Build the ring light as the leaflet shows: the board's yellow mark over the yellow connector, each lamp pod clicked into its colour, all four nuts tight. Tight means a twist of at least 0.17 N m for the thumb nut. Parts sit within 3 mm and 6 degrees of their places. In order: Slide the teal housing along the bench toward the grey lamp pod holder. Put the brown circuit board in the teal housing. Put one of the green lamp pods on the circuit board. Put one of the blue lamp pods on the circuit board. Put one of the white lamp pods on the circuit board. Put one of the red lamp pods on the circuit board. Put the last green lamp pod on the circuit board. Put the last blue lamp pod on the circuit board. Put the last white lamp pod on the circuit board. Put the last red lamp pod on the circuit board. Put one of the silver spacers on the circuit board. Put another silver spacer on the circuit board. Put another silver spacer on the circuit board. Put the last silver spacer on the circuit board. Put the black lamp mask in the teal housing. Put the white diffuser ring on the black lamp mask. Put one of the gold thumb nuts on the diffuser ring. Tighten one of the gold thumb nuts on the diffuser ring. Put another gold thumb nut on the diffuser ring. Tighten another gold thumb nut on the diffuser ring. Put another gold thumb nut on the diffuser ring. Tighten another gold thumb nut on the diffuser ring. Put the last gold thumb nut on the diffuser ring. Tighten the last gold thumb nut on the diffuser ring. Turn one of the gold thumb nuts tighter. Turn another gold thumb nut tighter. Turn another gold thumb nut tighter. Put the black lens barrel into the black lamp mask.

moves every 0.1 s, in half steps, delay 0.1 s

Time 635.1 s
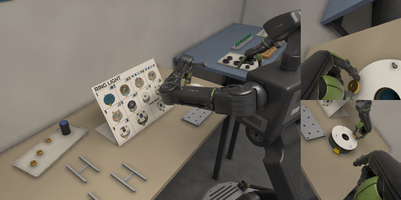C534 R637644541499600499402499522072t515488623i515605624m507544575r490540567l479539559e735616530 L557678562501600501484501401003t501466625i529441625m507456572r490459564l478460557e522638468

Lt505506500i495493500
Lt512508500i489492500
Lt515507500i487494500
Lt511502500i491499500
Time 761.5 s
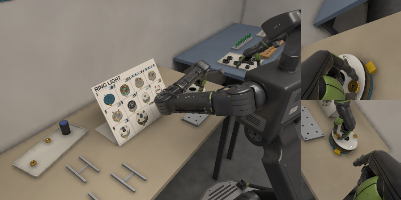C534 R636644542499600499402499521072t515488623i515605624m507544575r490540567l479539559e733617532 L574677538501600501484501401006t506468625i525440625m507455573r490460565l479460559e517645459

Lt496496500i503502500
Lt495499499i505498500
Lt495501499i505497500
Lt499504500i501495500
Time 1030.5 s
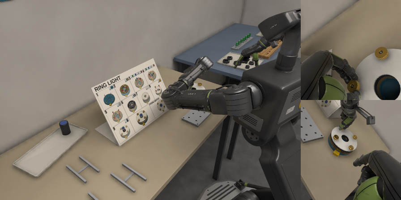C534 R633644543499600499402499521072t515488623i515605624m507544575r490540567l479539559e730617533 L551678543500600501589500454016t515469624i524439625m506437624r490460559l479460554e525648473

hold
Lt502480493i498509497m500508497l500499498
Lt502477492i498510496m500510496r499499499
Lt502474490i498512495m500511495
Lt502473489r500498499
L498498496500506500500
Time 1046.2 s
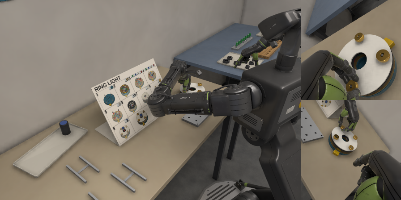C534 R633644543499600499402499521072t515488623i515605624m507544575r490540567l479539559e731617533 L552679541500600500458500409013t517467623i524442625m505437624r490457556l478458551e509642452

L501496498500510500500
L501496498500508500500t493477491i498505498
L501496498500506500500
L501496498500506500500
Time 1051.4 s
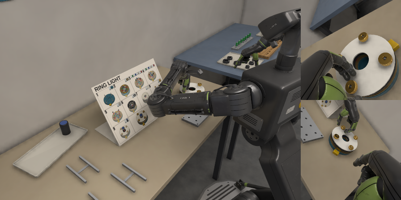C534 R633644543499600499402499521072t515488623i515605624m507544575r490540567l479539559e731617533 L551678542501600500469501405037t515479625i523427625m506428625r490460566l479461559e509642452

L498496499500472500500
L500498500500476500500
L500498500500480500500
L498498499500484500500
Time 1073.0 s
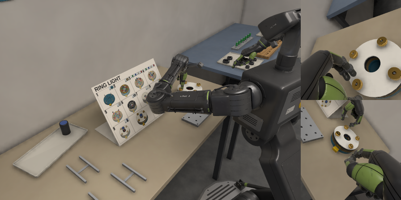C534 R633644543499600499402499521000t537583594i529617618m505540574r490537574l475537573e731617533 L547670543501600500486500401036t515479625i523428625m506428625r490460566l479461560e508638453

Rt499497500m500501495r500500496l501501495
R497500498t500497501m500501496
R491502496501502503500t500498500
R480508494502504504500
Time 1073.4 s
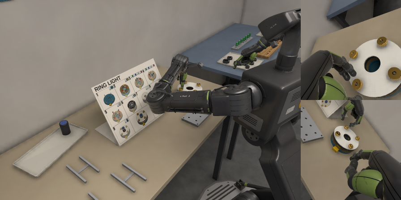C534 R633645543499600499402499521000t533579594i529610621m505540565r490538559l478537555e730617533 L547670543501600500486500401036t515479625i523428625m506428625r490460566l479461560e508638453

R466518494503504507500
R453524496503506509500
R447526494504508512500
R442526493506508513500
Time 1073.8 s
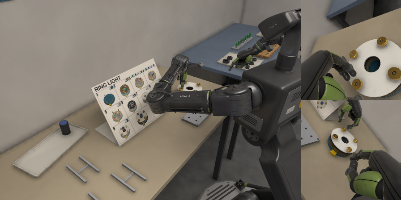C534 R626648543494600501403494525000t533578594i529610621m505540564r490538559l478538555e727618537 L547670543501600500486500401036t515479625i523428625m506428625r490460566l479461560e508638453

R443526492506508513500
R443528492506508513500
R447528494506508513500
R448528495506508513500
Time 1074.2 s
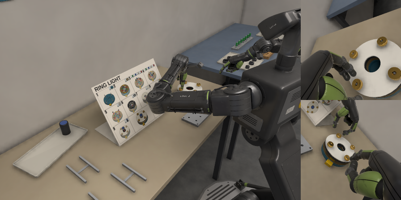C534 R613655542484599505406484530000t533578594i529610621m505540564r490538559l478538555e719621544 L547670543501600500486500401036t515479625i523428625m506428625r490460566l479461560e508638453

R451530494506508513500
R457532493504506512500
R468532494503506509500
R479532496503504507500
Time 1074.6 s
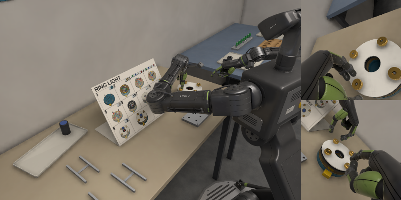C534 R602662542476597509410474534000t533578594i529610621m505540564r490538559l478538555e710628549 L547670543501600500486500401036t515479625i523428625m506428625r490460566l479461560e508638453

R483532496502502504500
R488530500e488514504
R493530500 Le497494501
R496530499
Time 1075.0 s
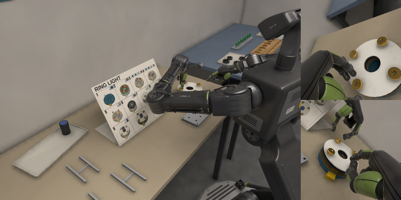C534 R598669541473596511411471536000t533578594i529610621m505540564r490538559l478538555e706633550 L547670543501600500486500401036t515479625i523428625m506428625r490460566l479461560e508638453

R498530499
R498530499
R498530496
R498532496
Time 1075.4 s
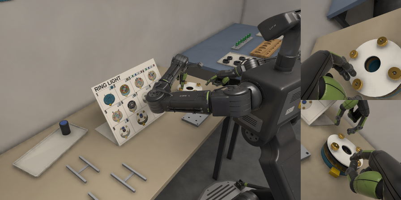C534 R597676542473596511411471536000t533578594i529610621m505540564r490538559l478538555e706637550 L547670543501600500486500401036t515479625i523428625m506428625r490460566l479461560e508638453

R498532499
R498532499
R499532497
R498528496
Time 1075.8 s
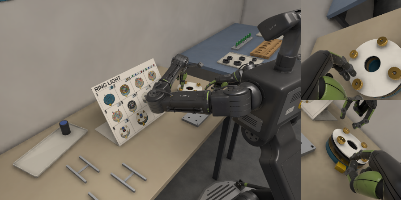C534 R596684542473596511411471536000t533578594i529610621m505540564r490538559l478538555e705641549 L547670543501600500486500401036t515479625i523428625m506428625r490460566l479461560e508638453

R499522497
R499514497
hold
hold
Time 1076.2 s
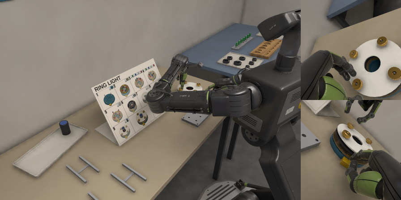C534 R596689541473596511411471536000t533578594i529610621m505540564r490538559l478538555e705644548 L547670543501600500486500401036t515479625i523428625m506428625r490460566l479461560e508638453

R501498498
hold
R501500498
R498504499
R496506502
R494506501
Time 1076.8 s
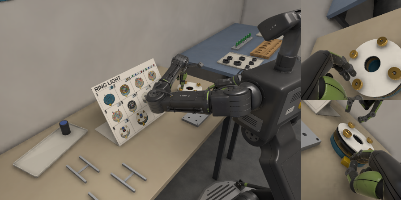C534 R596690542473596511411471536000t533578594i529610621m505540564r490538559l478538555e705644548 L547670543501600500486500401036t515479625i523428625m506428625r490460566l479461560e508638453

R496506499
R498506499
R501504498
R501504498
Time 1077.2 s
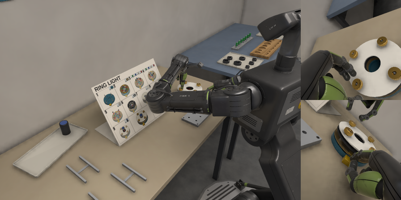C534 R595692542473596511411471536000t533578594i529610621m505540564r490538559l478538555e704645548 L547670543501600500486500401036t515479625i523428625m506428625r490460566l479461560e508638453

R499504497
R499506497
R501506498
R501506498
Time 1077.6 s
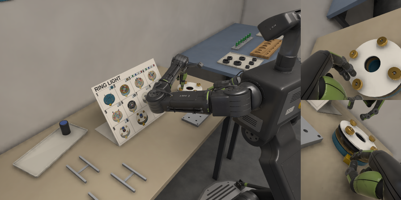C534 R595693542473595511411470536000t533578594i529611621m505540564r490538559l478538555e704646547 L547670543501600500486500401036t515479625i523428625m506428625r490460566l479461560e508638453

R500506500
R501498498500500500500i500498501
hold
R498498499i500497501
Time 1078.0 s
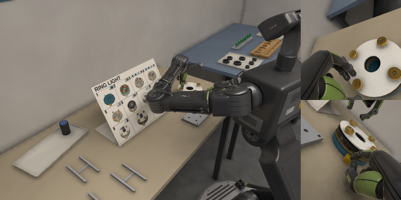C534 R595693542472595512412469536000t533578594i529611621m505540564r490538559l478538555e705646547 L547670543501600500486500401036t515479625i523428625m506428625r490460566l479461560e508638453

Ri500497501
hold
Ri500498501
R501500498499500497500
R500502500
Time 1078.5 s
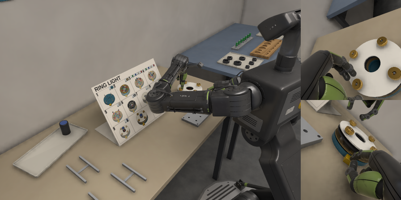C534 R595693542472595511412470536000t533578594i529610621m505540564r490538559l478538555e705646547 L547670543501600500486500401036t515479625i523428625m506428625r490460566l479461560e508638453

R498506499501500498500
R498506499
hold
R498506499i500497501
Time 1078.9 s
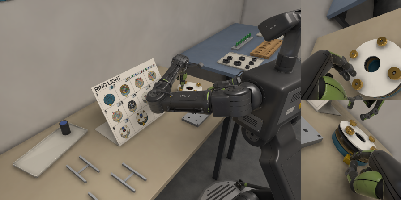C534 R595693542472595512412469535000t533578594i529611621m505540564r490538559l478538555e704647547 L547670543501600500486500401036t515479625i523428625m506428625r490460566l479461560e508638453

hold
R498508499
Ri499497502
hold
hold
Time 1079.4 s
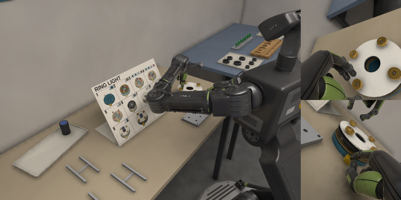C534 R594693542471595512412469535000t533578594i529610621m505540564r490538559l478538555e704647547 L547670543501600500486500401036t515479625i523428625m506428625r490460566l479461560e508638453

Ri500498501
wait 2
L499500502500498500500
Ri500499500 L497504505500494500500
L493508510500490500500
Ri500498500 L494510513500490500500
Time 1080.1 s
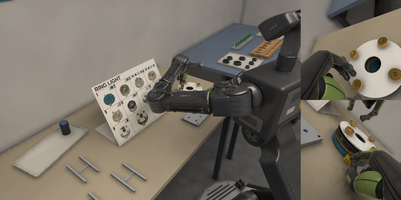C534 R594693542471595512412468535000t533578594i529610622m505540564r490538559l478538555e705647547 L547671544501600500488500401036t515479625i523428625m506428625r490460566l479461560e508638453

R498508499i500496501 L495512511500492500500
L497512508500494500500
L498512503
R498508499 L499512502
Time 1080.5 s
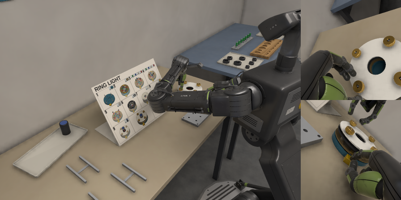C534 R594694542471595512412468535000t533578594i529610621m505540564r490538559l478538555e704647547 L546674547501600500495500400036t515479625i523428625m506428625r490460566l479461560e509639455

L500514500
L500514500
Ri499496502 L498512499
L498510499
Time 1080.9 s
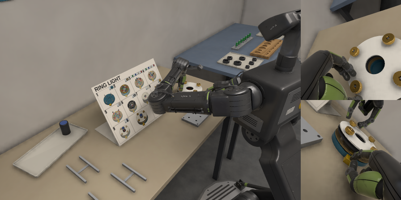C534 R594694542471595512412468535000t533578594i529610621m505540564r490538559l478538555e704647547 L546677547501600500495500400036t515479625i523428625m506428625r490460566l479461560e510641455

hold
hold
hold
Ri500497501 Lt500494500i500505500m500505500
hold
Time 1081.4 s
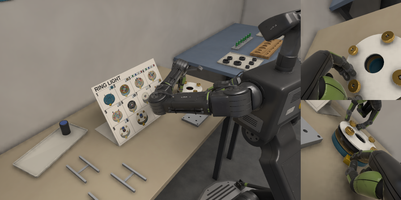C534 R594693542471595512412468535000t533578594i529610621m505540564r490538559l478538555e704647547 L546678547501600500495500400036t515479625i523428625m506428625r490460566l479461560e510641455

Lt500494500i500505500m500505500
Lt500494500i500505500m500505500
Lt500495500i500505500m500505500
Lt500500499i500506500m500505500
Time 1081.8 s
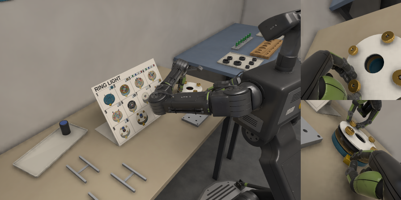C534 R594694542471595512412468535000t533578594i529610621m505540564r490538559l478538555e704647547 L546678547501600500495500400023t515472625i523434626m506434625r490460566l479461560e510641455

Li500506500m500505500
Lt500490498i500504499m500503499
Lt502473492i498510496m500509496r500499498l500500498
Lt505460482i497517492m499515491r500500497
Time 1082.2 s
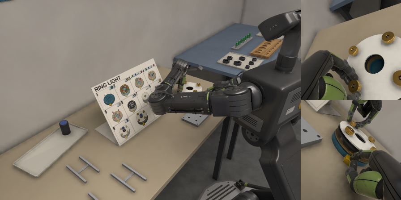C534 R594694542471595512412468535000t533578594i529610621m505540564r490538559l478538555e704647547 L546678547501600500495500400018t515471624i524438626m506438626r490460566l479461560e510641455

Lt506458479i497519491m499518490l501500497
Ri500497502 Li497521491m499519490r500500497
Lr500500497l501500497
R500510500
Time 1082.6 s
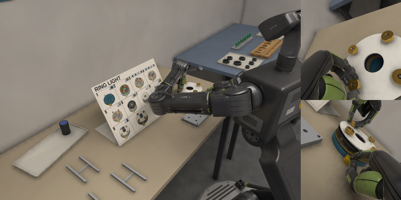C534 R594693542471595512412468535000t533578594i529610622m505540564r490538559l478538555e704647547 L546678547501600500495500400013t515467624i525438625m503441624r490460562l479461556e510641455

Lm503515492r500500497l500500498
Li495521491l500500498
Lr500499497l500500498
Ri500497501 L504498501501504498500
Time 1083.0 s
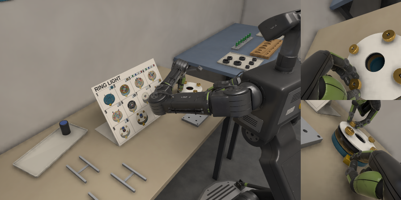C534 R594693542470595512412468535000t533578594i529610622m505540564r490538559l478538555e705647547 L545678547501600500495500400013t516467624i527438625m507440624r490460559l479461554e510641455

R501510498 L506496499501510498500i493522491m498515492r500499498l500499498
L506496499500516500500
Ri500498500 L504496501502518501500
Ri500498500 L504496501503516499500i492522490m500516492r500499499l500499499
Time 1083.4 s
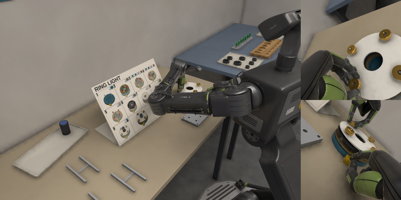C534 R594693542470595512412468535000t533578594i529610622m505540564r490538559l478538555e705647547 L545678547500600500487500401013t516467624i528438625m505441624r490459557l479460551e509641454

L504496501501516498500
Ri500497501 L503496502500516500500
Ri500496502 L502496501500516500500i498525490m502515492r500498499l500499500
L502496501501516498500
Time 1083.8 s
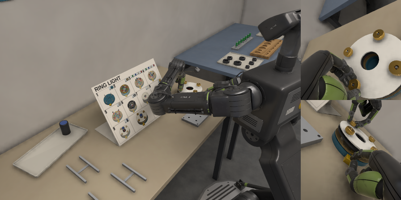C534 R594694542471595512412468535000t533578594i529611621m505540564r490538559l478538555e704647547 L546678547501600500476500403014t517467624i521436625m503442624r490458556l478459551e509641454

R498508499 L504498501501516498500
L504498501502516501500t501461480
L506496499502518501500
L506496499500518500500
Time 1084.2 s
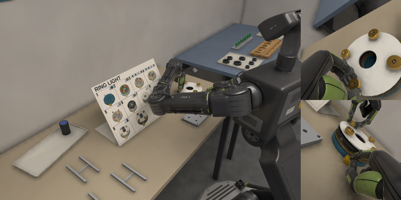C534 R594693542471595512412468535000t533578594i529610621m505540564r490538559l478538555e704647547 L545678547500600500464501407013t519467624i522436626m504442624r490456556l478458551e509641454

Ri499497501 L506496502500516500500t499462481i498526489
L506496502501516498500
L506496499501518498500
L507496500500518500500t500461480
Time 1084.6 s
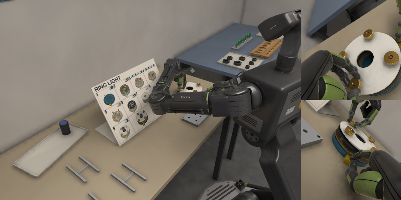C534 R594694542471595512412468535000t533578594i528610621m505540564r490538559l478538555e704647547 L545678547501600500454501411012t517467624i530440625m505441624r490456556l478458551e510641455

L507496500500516500500
Ri500497502 L506496502500516500500
L506496502501518498500
L506496502501518498500e502494508
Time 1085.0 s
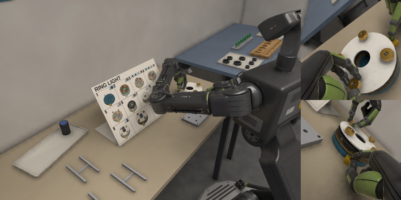C534 R594693542470595512412468535000t533578594i528610622m505540564r490538559l478538555e704647547 L545678546501600500442500418010t516466624i531442624m504441624r490456556l478458551e511641457

L507496500500518500500t502462480i489521490
Ri501498501 L507496500500518500500
L504496501501516498500
L504498501501512498500
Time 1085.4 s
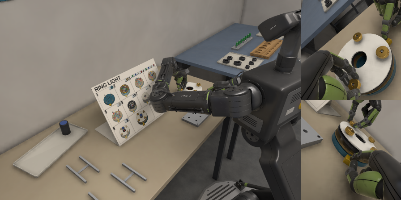C534 R594693542470595512412468535000t533578594i529610622m505540564r490538559l478538555e705647547 L545678546501600500434500425013t516467624i525438626m504440624r490456556l478458551e511640458

Ri500498500 L504498501500508500500
Ri500499500
Ri500498501
Ri500497501
Ri500496501 L501498498500500500500
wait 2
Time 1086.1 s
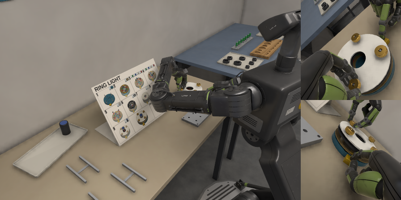C534 R594694542471595512412468535000t533578594i529610621m505540564r490538559l478538555e704647547 L545678546501600500431500428013t517467624i524437626m504441624r490456556l478458551e511641459

Ri500496502
Ri500495502 L501498498500500500500
Lt500462480i496526488
hold
Ri499496502
Lt499472488i497519493m502511495
Lt499491498i499506499m501503499
Lt500501500i500499500m500499500
Lt499503500i499497500m499497500
Lt499506499i499495499m499494500
Ri500495502 Lt498513499i500489499m501486500r500501502l500501501
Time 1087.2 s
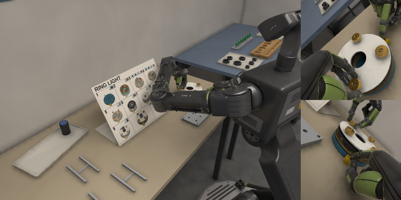C534 R594694542470595512412468535000t533578594i529610621m505540564r490538559l478538555e704647547 L545678547501600500431500427019t517470625i524434626m503438625r490456556l478458551e511640459

Lt498510499i500493499m502486500r500502506l501502505
Lt499505500i500497500m502494500r500502504l500502504
Ri499495502 Lr500502506l501502506
Lm501502501r500501505
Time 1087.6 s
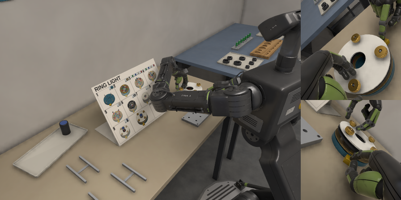C534 R594694542471595512412468535000t533578594i529610621m505540564r490538559l478538555e704647547 L545678546501600499431500428039t515480624i524426625m505426625r490459560l478460555e511641459

Ri499495502 Lr500501505l500500504
Lr500500502l500500502
Lr500500501
hold
Ri499494502
hold
L501498498500498500500
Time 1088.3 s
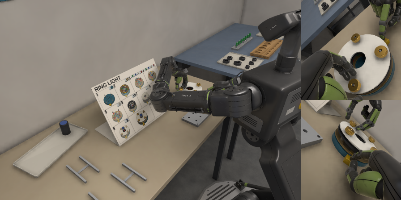C534 R594694542470595512412468535000t533578594i529610621m505540564r490538559l478538555e704647547 L545678546501600499431500428038t515480624i524427625m506427626r490460566l479461560e511641459

L503498499502494501500
L503498499502486501500
L502498497500480500500
Ri500495502 L502498497501474498500
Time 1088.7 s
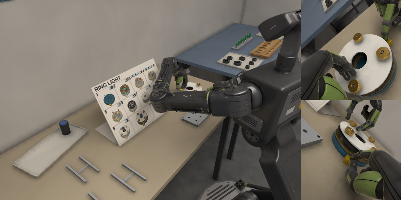C534 R594693542470595512412468535000t533578594i529610621m505540564r490538559l478538555e704647547 L546678547500600500437500423038t515480624i524427625m506427626r490460566l479461560e511641458

L499500497501468498500
L498500499500466500500
L499500497500466500500
L499498497500466500500
